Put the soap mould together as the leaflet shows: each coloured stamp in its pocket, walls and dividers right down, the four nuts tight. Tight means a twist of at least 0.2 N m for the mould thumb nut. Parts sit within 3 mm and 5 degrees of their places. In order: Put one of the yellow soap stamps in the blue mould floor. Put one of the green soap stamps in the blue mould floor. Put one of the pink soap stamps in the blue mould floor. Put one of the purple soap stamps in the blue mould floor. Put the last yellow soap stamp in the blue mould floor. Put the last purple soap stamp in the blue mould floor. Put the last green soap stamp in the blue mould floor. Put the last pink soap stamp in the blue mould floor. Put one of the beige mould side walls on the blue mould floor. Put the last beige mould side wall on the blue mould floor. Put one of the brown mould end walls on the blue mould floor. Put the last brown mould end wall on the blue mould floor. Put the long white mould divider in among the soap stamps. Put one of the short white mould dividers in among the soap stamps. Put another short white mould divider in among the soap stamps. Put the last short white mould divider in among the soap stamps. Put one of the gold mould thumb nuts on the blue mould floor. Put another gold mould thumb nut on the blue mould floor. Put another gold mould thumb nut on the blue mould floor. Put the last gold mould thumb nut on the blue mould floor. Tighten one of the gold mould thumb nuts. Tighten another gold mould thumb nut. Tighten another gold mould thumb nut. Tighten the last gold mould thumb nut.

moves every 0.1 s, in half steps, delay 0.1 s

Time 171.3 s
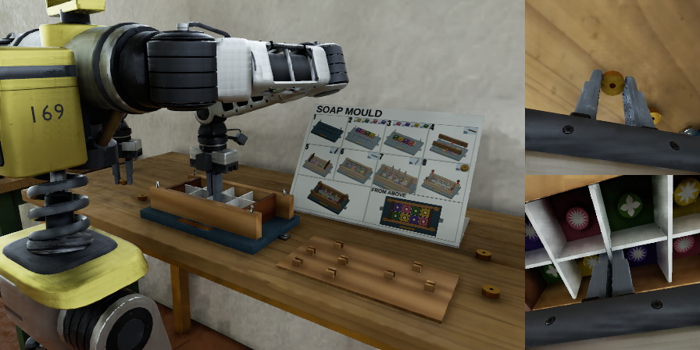C517 R474585475500600500582500443003e530507436 L401592530500600500600500491026e339508506

hold
R500502500500500500515 L517490495500502500500
R500502500500500500513 L536480490500504500500e521490518
R500500500 L561468484500508500500
R500496500 L577460477500510500500
R500480500 L588456475500512500500
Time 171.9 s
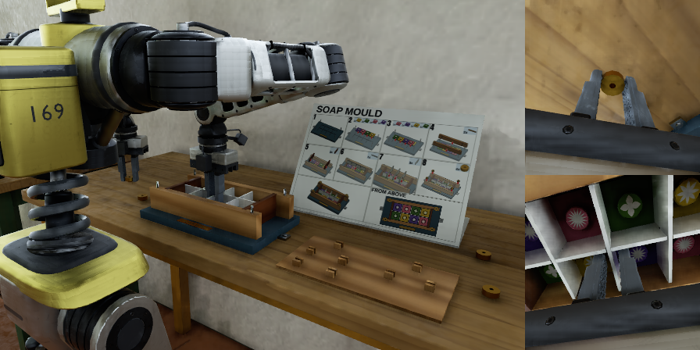C517 R474586475500600500582500443016e530507436 L408588528500600500599500488026e344506509

R505462498 L591454474500512500500
R522454487500502500500 L593452472498512499500e574480536
R544458473 L593450472498512499500e577476533
R569472457500502500500 L593452472500512500500e583476528
R586486446500504500500 L593454472500512500500e585478523
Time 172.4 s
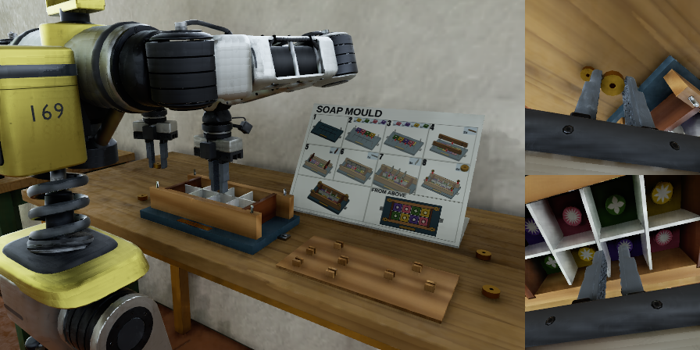C517 R479577472501600500582499442016e534502431 L432575521500600500597500477026e362502518

R594496441 L591458474500512500500
R596500441500502500500 L584464475500512500500
R594500441498504499500 L564482481501508498500
R593500443498504499500 L543498488501506498500
R593500443 L519504494
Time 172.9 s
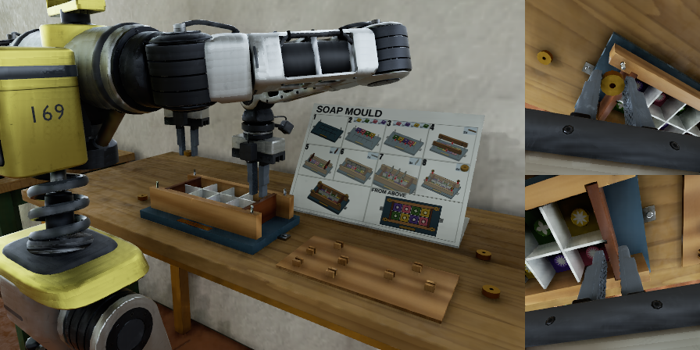C517 R503575457500600500580500440016e548500405 L454566514500600500594500467026e383498522

R594500441500502500500e515500388
R594500441500504500500e505498393 L500500500
R594500441498504499532
R593500443498504499500
R595500443
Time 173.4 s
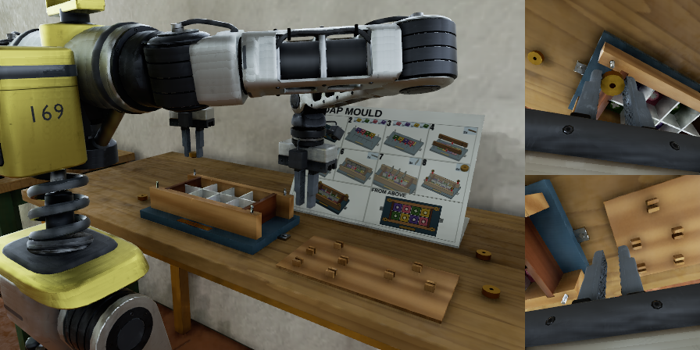C517 R528575441500600500578500438021e551501375 L456567513500600500594500466026e386499522

R594500441501504498500
R594500441
R596500441498504499500
R594500441498504499500
R593500443
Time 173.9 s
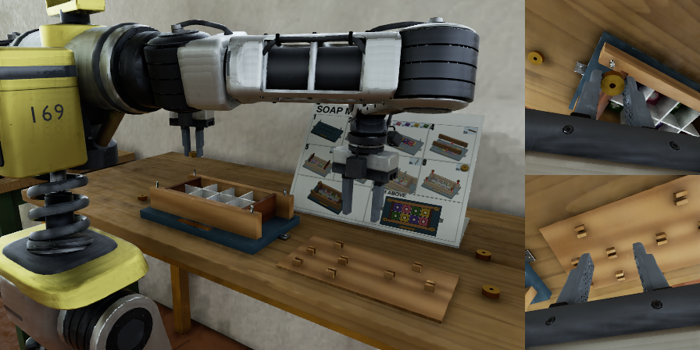C517 R553575425500600500576500435048e546504355 L456566513500600500594500466026e386498522

R594500441500502500500
R594500441500504500500
R594502441
R593504443499504497500
R593508443
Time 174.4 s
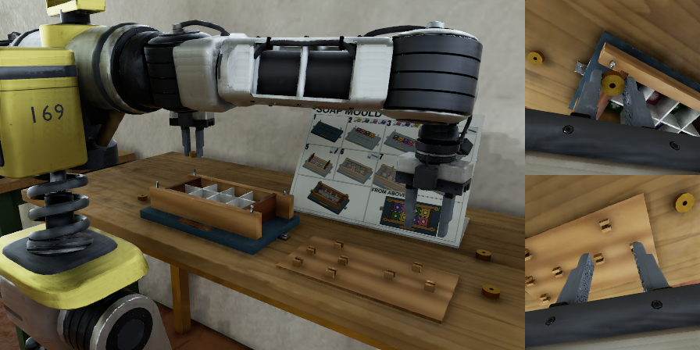C517 R580575407499600500574501433048e542506348 L456566513500600500594500466026e386498522

R588520447500502500500
R579530452500502500500
R552536468e513498524
R526536486e510498519
R508524496e505500508
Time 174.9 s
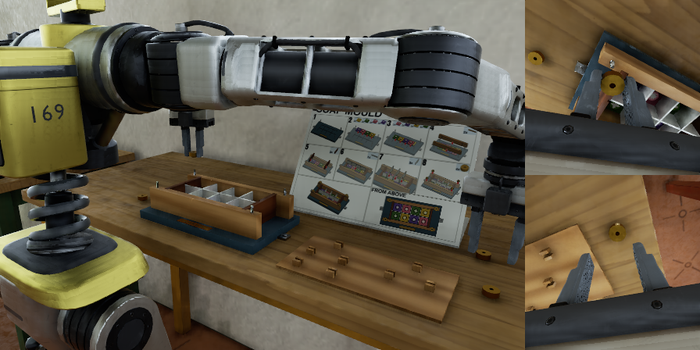C517 R598581395499600500573501431048e544506352 L456566513500600500594500466026e386498522

Re502502501
hold
hold
R500516500500502500500 L500514500
R502534501 L500528500
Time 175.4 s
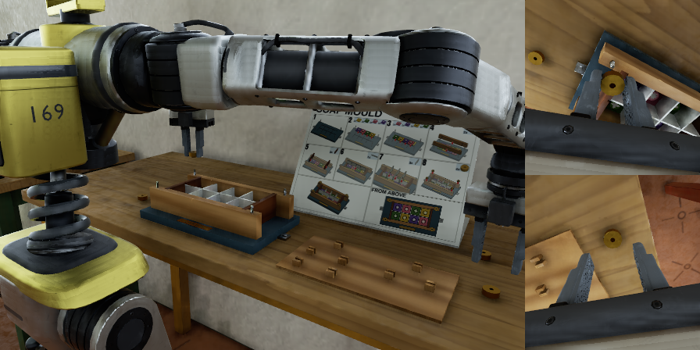C517 R599584395500600500573500432048e545506353 L456566513500600500594500466026e386498522

R502550501 L500538500
R501554503 L500538500
R500548500 L500532500
R500534500 L500524500500500500500
R500518500 L500520500
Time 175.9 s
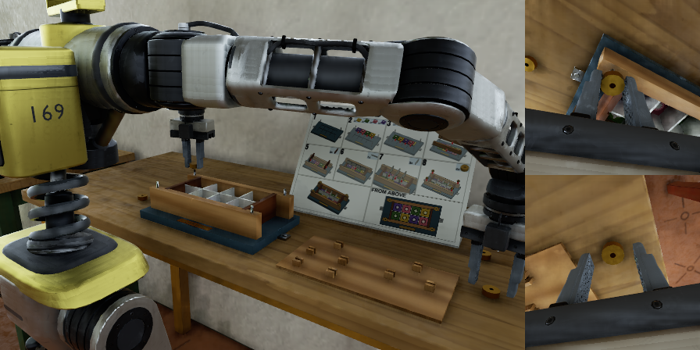C517 R599596395500600500572500431048e547508358 L456575513500600500594500466026e387503522

L500518500
L500510500
hold
R500500500501500498460
R500500500500500500460
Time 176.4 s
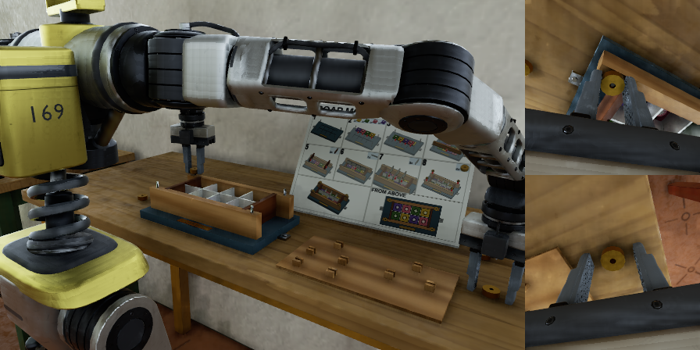C517 R599598395500600500572500431048e547509359 L456578513500600500594500466026e387504522

R500500500500500500470
hold
R500492500
R500480500
R500472500
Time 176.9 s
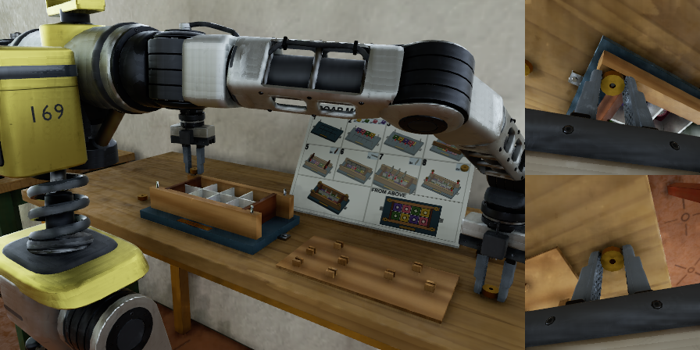C517 R599597395500600500572500431025e547509357 L456578513500600500594500466026e387504522

R500470500
R500478500
hold
R500498500
hold
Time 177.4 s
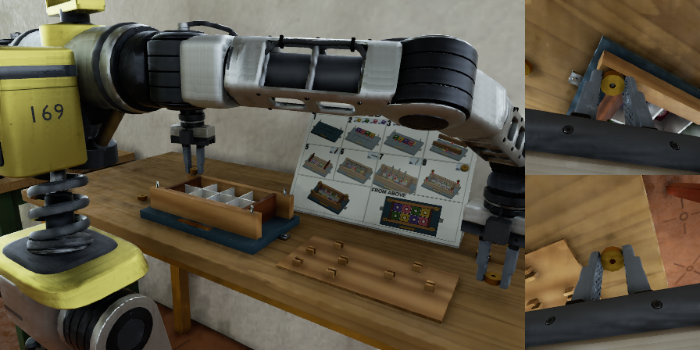C517 R599592395500600500572500431025e546508356 L456578513500600500594500466026e387504522

hold
R486494514500502500500 L500504500500500500515
R468488529 L500504500500500500512
R446480548500502500500
R430474562500502500500 L500496500
R421472569 L500482500
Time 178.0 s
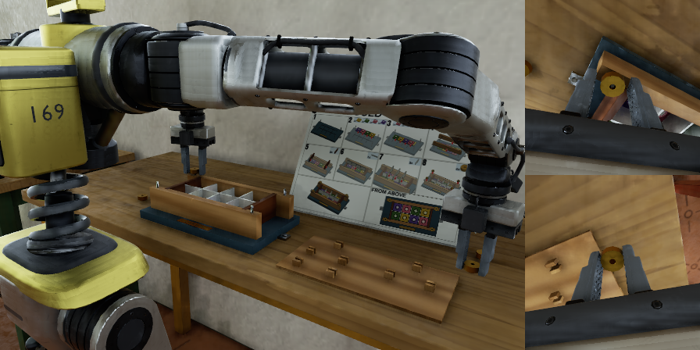C517 R591589403501600500571500430025e545507354 L456579513500600500594500466038e388504522

R418470572499504502500 L496466501
R417470574 L472464500500504500500
R417470574500504500500e507498511 L446472502500508500500e444478496
R417470574 L427486501500510500500
R418472572499502502500 L425496500500510500510
